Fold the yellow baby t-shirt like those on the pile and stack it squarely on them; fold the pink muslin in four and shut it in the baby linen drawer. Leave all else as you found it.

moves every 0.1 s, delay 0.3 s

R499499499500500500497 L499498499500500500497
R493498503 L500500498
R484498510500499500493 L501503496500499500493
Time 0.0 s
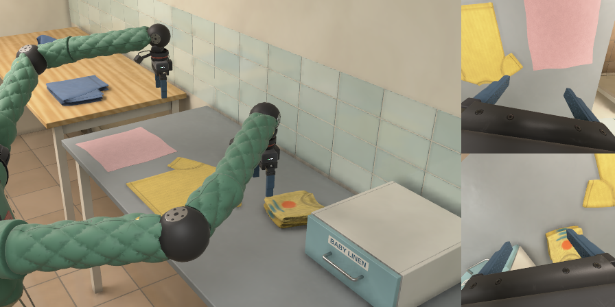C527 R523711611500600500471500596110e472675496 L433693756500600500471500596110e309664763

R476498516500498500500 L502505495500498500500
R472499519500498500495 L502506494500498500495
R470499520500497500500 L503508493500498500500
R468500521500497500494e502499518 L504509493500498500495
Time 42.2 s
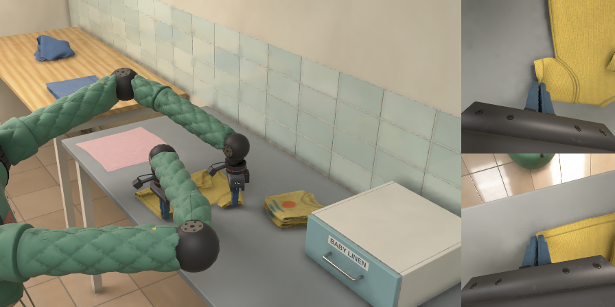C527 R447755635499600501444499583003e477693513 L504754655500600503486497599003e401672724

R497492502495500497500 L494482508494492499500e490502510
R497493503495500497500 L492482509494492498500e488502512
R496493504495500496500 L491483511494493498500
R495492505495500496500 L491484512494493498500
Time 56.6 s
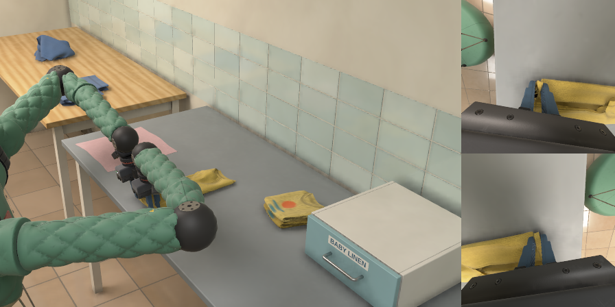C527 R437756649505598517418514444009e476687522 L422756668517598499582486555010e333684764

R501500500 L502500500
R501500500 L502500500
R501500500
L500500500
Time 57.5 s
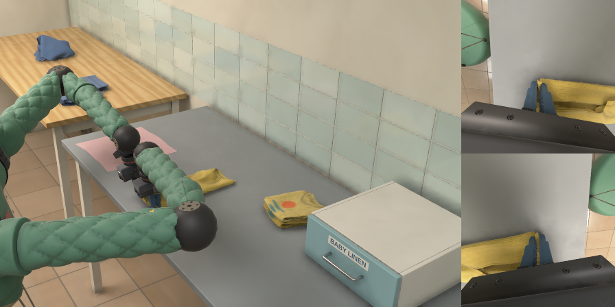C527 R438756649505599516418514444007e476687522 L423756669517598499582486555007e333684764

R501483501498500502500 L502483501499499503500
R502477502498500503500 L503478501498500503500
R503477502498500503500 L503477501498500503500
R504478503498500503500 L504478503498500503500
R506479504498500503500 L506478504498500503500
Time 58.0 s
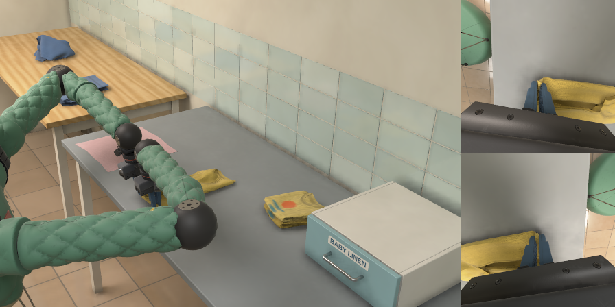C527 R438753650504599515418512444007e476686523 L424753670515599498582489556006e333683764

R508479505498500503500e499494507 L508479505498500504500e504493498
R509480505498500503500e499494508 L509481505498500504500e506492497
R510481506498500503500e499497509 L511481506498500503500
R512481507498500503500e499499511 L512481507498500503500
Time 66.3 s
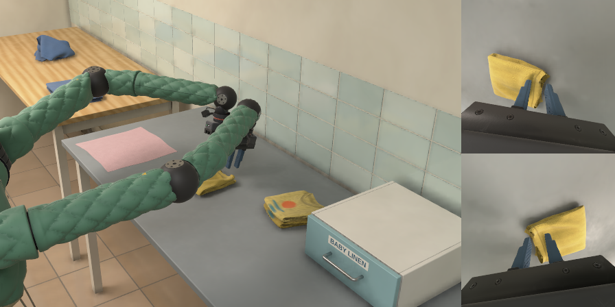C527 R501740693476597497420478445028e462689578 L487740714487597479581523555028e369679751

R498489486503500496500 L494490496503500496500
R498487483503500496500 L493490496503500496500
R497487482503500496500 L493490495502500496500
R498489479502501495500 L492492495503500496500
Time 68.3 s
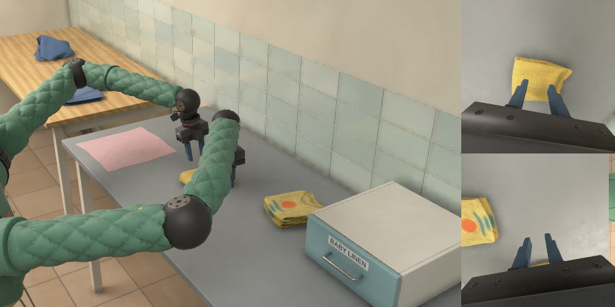C527 R495724626500600501411500455028e472672501 L469734698513599501582489556040e350674758

R489498449500503500500e488506457 L495503490503500498503
R488499448e486507455 L496504489502500498500
R487499450499502501500e485507457 L496505489502500498500
R487499453499503501500e485507461 L497505490503500499500
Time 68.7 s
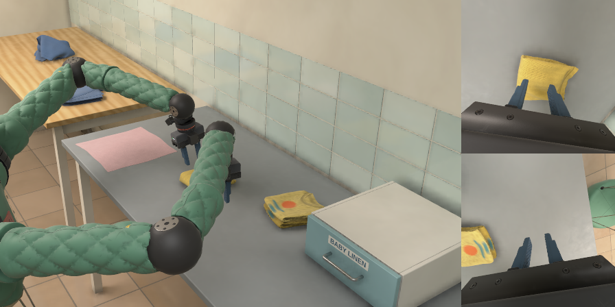C527 R492724604501600500409501459028e468672480 L467735693516599506581483556040e351673757

R487499453499503500500e483508461 L497506491503500499500
R487499455500503500500e482508463 L498505491502500498500
R487498457e481508465 L498505492502500498500
R487498460500502501500 L498504492502500499500
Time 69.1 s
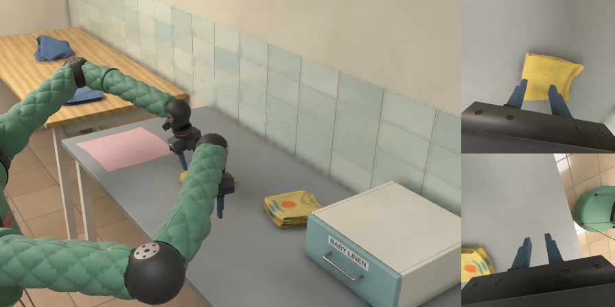C527 R487724584501600500407501462028e461674460 L465738689519598510581479555043e352673757

R488499464500502500500 L499504493502499499500
R489499468499502500500 L499504494
R491499472 L499504495501500499500
R494499483500501500500
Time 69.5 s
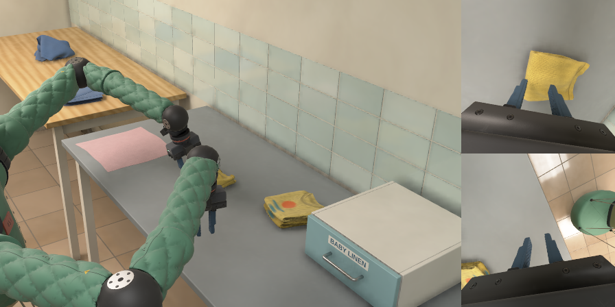C527 R482724565501600500406501465028e452676443 L465740686521597513580476554043e354673756

L499500499
hold
hold
hold
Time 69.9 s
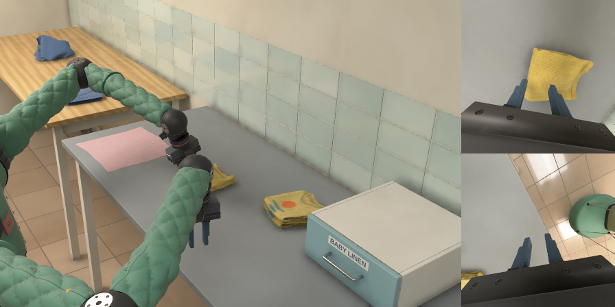C527 R479724554501600500406501467028e445679433 L465742684522596515580474555043e356673756

hold
R499498501 L499499500
R499499502 L499500501
L499500502
hold
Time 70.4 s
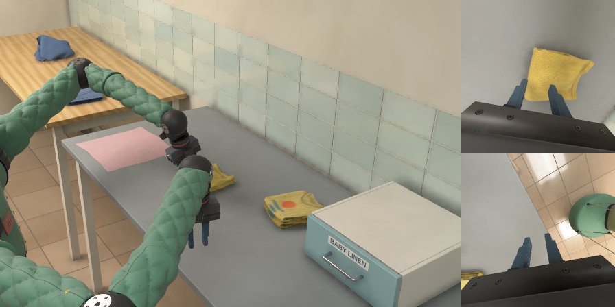C527 R479724554501600500405501467028e445679433 L465742684522597515580474554043e356673756

hold
L499499499
L499502499
L499506499e507500497
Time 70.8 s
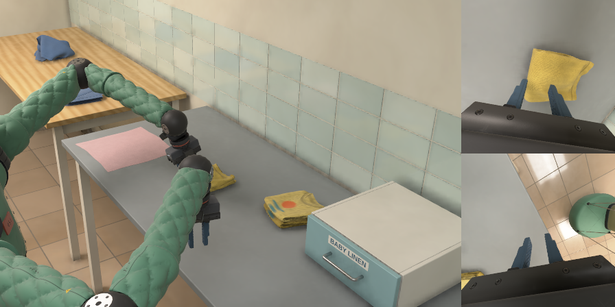C527 R479724555501600500405501467028e445679433 L465743684522597515580474554043e356674756

L499510499
L499511499
L499513499
L499512499
L499510499
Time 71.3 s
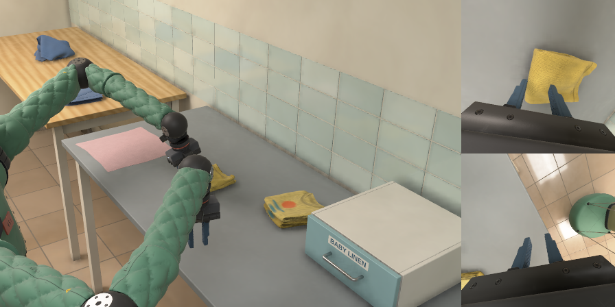C527 R479724555501600500405501467028e445679433 L465745684522596515580474555043e356674755

L499508499
hold
L499500500
hold
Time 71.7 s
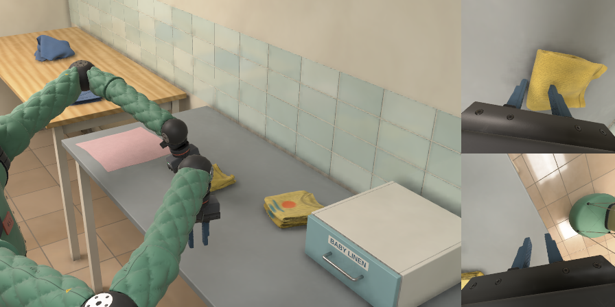C527 R479724555501600500405501467028e445679433 L465751684522597515580474554043e357676756

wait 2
L499499500
L499500500
L500501500
L500501500
hold
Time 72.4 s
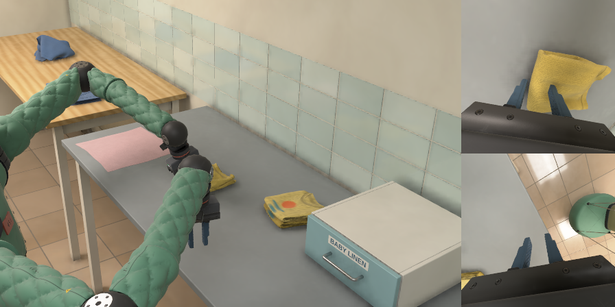C527 R479724555501600500405501467028e445679433 L465752684522597515580474555043e357677756

L499500500
L499501501
hold
L500500500
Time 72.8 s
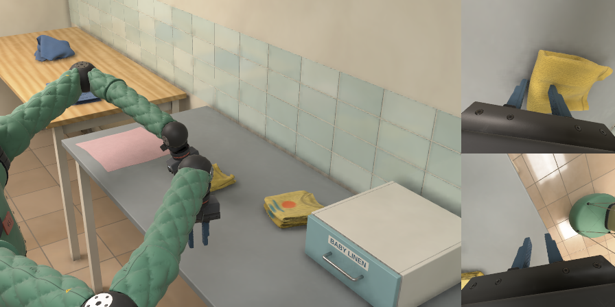C527 R479724555501600500405501467028e445679433 L465753684522597515580474555043e358677756

L500501500
hold
L499500500500500501495
L500500500
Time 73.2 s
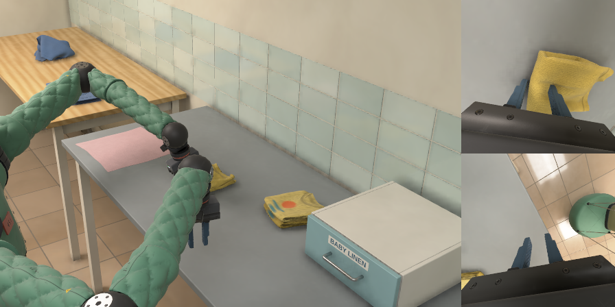C527 R479724555501600500405501467028e445679433 L465754684522596515580474555043e358678756

L501500501500500500490
L501499502
L501498502500500500495
L501499501
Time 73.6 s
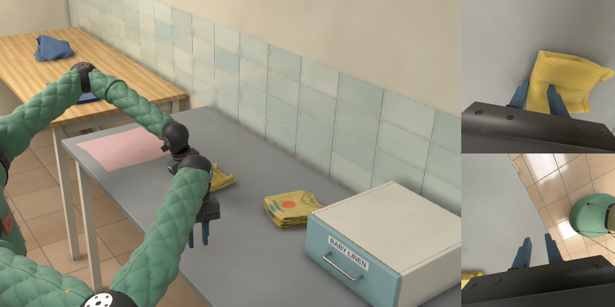C527 R479724555501600500405501467028e445679433 L465754684521597515580474555038e358678756

L501500501500500500495
L502499501
L502499502500500500495
hold
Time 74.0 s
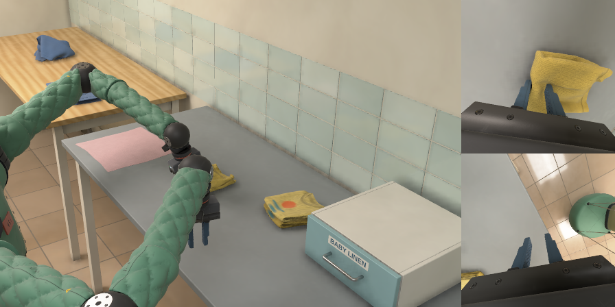C527 R479724555501600500405501467028e445679433 L466754685521597515580474554028e358678755

L501499501500500500495
L501499501
L501500502500500500494
L501500502
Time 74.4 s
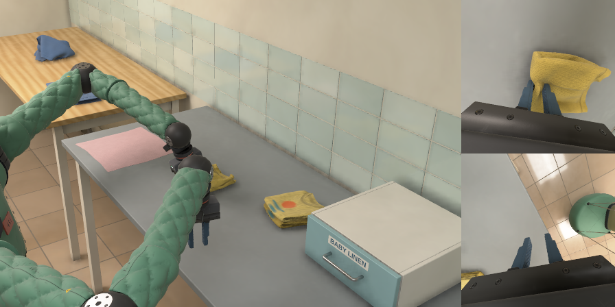C527 R479724555501600500405501467028e445679433 L467754685521597515580474555019e359678755

L501500501500501500496
L501500501
L501500502500500500495
L502500502500499500495
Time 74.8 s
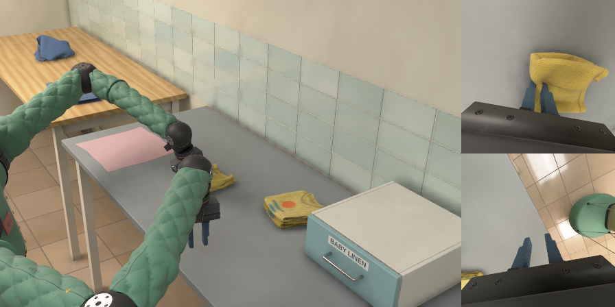C527 R479724555501600500405501467028e445679433 L468754686521597515580474555012e359678755

hold
L500499501
L500499501
L500500500
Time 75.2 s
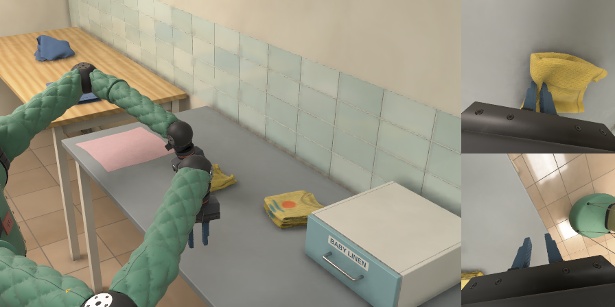C527 R479724555501600500405501467028e445679433 L469754686521597515580474554008e359678755

hold
hold
L500495501501500499500
L501492502501500498500
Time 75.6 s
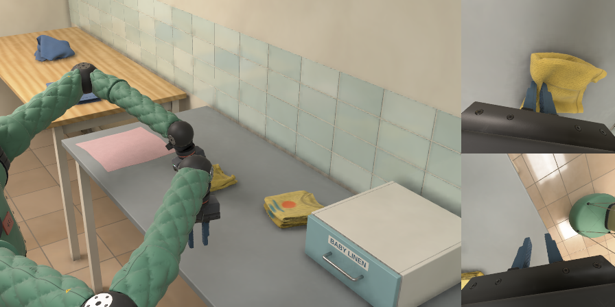C527 R479724555501600500405501467028e445679433 L469754687521597515580474555008e359678755

L502489503501500498500
L503487503502501498500
L504485503502501497500
L504484503502500497500
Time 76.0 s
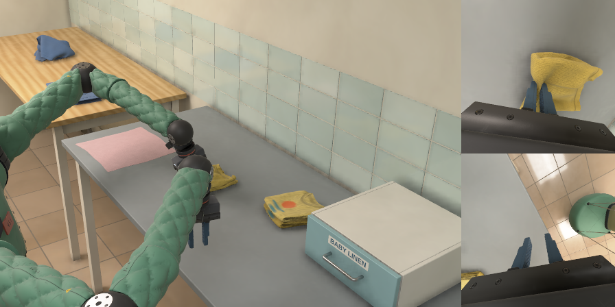C527 R479724555501600500405501467028e445679433 L470752687523596516579472554008e359678755

L504483503502500497500
L505483504502500497500
L506483505500500499500e504494497
L507482505499500501500
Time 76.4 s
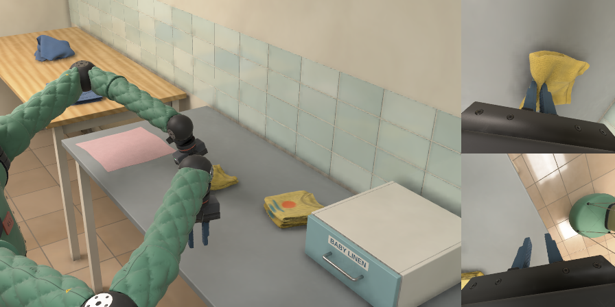C527 R479724555501600500405501467028e445679433 L472746688526595518579468553008e358676755

L508481505499500502500
L508481506499500502500
L509482506498500502500
L509482507498500502500
